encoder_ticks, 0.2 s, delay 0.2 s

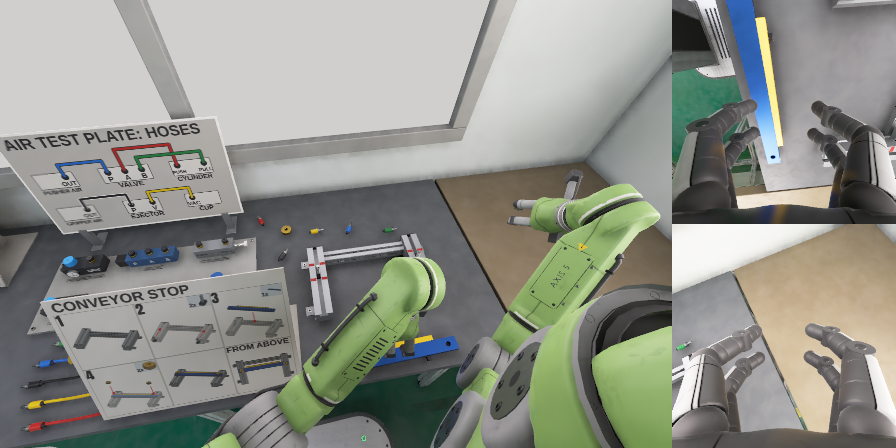R joints 52 -6 46 96 154 121 -148, 444 -557 220, 57 -30 -76, -47 -88 0, 48, tips 18 -32 147, 18 32 147, -18 32 147, -18 -32 147. L joints -61 -3 47 75 114 153 -12, 299 -184 95, 6 -5 -100, 99 -14 6, 60, tips 18 38 146, 18 -38 147, -18 -38 147, -18 38 147. Torso joints 726. Base. Camera 106 -18 747, 61 -13 -78, -20 -98 0
2641,1983,2568,3139,3800,3426,358,48,18,-32,147,18,32,147,-18,32,147,-18,-32,147,1354,2015,2587,2896,3342,3792,1907,60,18,38,146,18,-38,147,-18,-38,147,-18,38,147,726,0,0,2048

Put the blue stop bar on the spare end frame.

2640,1982,2571,3138,3799,3425,360,48,18,-32,147,18,32,147,-18,32,147,-18,-32,147,1321,2020,2558,2887,3327,3828,1996,59,18,38,146,18,-38,147,-18,-38,147,-18,38,147,726,0,0,2048
